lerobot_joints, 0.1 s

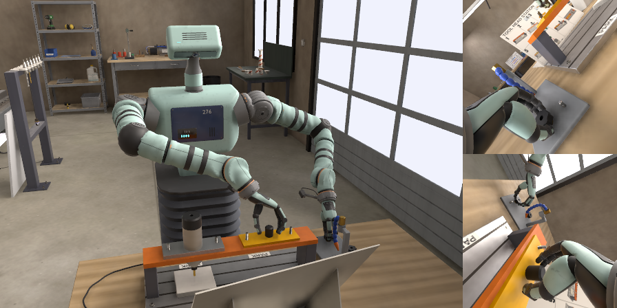R joints 93 19 -92 83 69 -42 24, 499 139 982, 41 -6 -91, 15 99 1, 42, tips 13 12 104, 18 67 106, 4 67 105. L joints -14 69 -16 115 35 -34 50, 372 396 850, 17 -2 -99, -98 11 -17, 26, tips 13 -20 104, 18 -58 105, 4 -59 105. Torso joints 313. Base. Camera 1408 -175 1561, -92 21 -34, 22 97 -1
{"right_j1.pos": 92.6, "right_j2.pos": 19.4, "right_j3.pos": -91.6, "right_j4.pos": 82.8, "right_j5.pos": 68.7, "right_j6.pos": -42.0, "right_j7.pos": 24.3, "right_grip.pos": 52, "right_thumb_x.pos": 13.2, "right_thumb_y.pos": 12.3, "right_thumb_z.pos": 104.3, "right_index_x.pos": 17.5, "right_index_y.pos": 66.5, "right_index_z.pos": 105.7, "right_middle_x.pos": 3.6, "right_middle_y.pos": 66.6, "right_middle_z.pos": 105.5, "left_j1.pos": -13.5, "left_j2.pos": 68.8, "left_j3.pos": -15.7, "left_j4.pos": 115.0, "left_j5.pos": 34.9, "left_j6.pos": -34.2, "left_j7.pos": 49.6, "left_grip.pos": 32, "left_thumb_x.pos": 12.7, "left_thumb_y.pos": -20.4, "left_thumb_z.pos": 104.3, "left_index_x.pos": 18.0, "left_index_y.pos": -58.3, "left_index_z.pos": 105.2, "left_middle_x.pos": 3.8, "left_middle_y.pos": -59.0, "left_middle_z.pos": 105.2, "t1.pos": 312.7, "forward.pos": 0.0, "left.pos": 0.0, "turn_left.pos": 0.0}

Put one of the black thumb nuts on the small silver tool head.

{"right_j1.pos": 94.6, "right_j2.pos": 20.6, "right_j3.pos": -91.3, "right_j4.pos": 84.3, "right_j5.pos": 71.0, "right_j6.pos": -42.8, "right_j7.pos": 24.4, "right_grip.pos": 52, "right_thumb_x.pos": 13.3, "right_thumb_y.pos": 12.6, "right_thumb_z.pos": 104.4, "right_index_x.pos": 18.0, "right_index_y.pos": 65.9, "right_index_z.pos": 105.7, "right_middle_x.pos": 3.8, "right_middle_y.pos": 66.8, "right_middle_z.pos": 105.5, "left_j1.pos": -15.4, "left_j2.pos": 71.6, "left_j3.pos": -13.2, "left_j4.pos": 118.0, "left_j5.pos": 36.6, "left_j6.pos": -35.2, "left_j7.pos": 51.3, "left_grip.pos": 14, "left_thumb_x.pos": 13.3, "left_thumb_y.pos": -29.2, "left_thumb_z.pos": 102.5, "left_index_x.pos": 17.6, "left_index_y.pos": -53.6, "left_index_z.pos": 104.3, "left_middle_x.pos": 4.0, "left_middle_y.pos": -55.4, "left_middle_z.pos": 104.2, "t1.pos": 313.2, "forward.pos": 0.1, "left.pos": 0.0, "turn_left.pos": 0.0}
